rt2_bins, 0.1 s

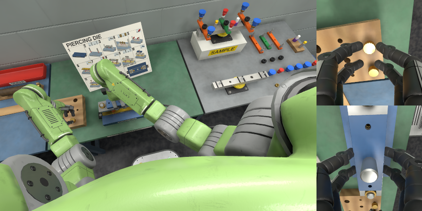R 448 104 136, 1 0 -100, -100 1 -1, 44, tips 18 -30 146, 18 30 146, -18 30 146, -18 -30 146. L 433 388 93, 0 0 -100, -98 18 0, 21, tips 18 18 146, 18 -18 147, -18 -18 146, -18 18 146. Base. Head -13 67. Camera 91 -12 838, 38 -9 -92, -23 -97 0

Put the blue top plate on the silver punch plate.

0 128 128 128 128 128 128 197 128 128 128 128 128 128 128 128 128 128 128 128 128 128 128 128 128 128 213 128 128 128 128 128 128 128 128 128 128 128 128 128 128 128 128 128
